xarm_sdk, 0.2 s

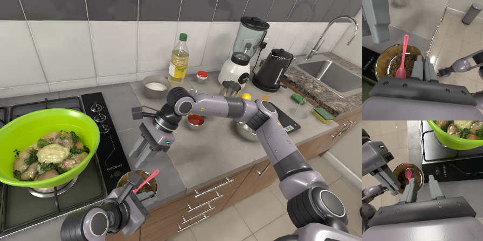R 500 -267 135, 33 47 -82, 76 -64 -6, 33. L 427 -193 87, -32 -71 -63, -87 48 -9, 8. Camera 357 43 624, 11 -73 -68, -94 -30 17
right.set_servo_cartesian([499.7, -267.0, 135.4, -176.1, -34.7, 47.8])
right.set_gripper_position(300)
left.set_servo_cartesian([426.6, -192.8, 86.9, -172.3, -50.4, -124.6])
left.set_gripper_position(70)

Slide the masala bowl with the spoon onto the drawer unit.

right.set_servo_cartesian([499.5, -266.8, 135.3, -176.2, -34.6, 47.8])
left.set_servo_cartesian([426.7, -192.8, 87.4, -172.1, -50.4, -124.7])
left.set_gripper_position(0)
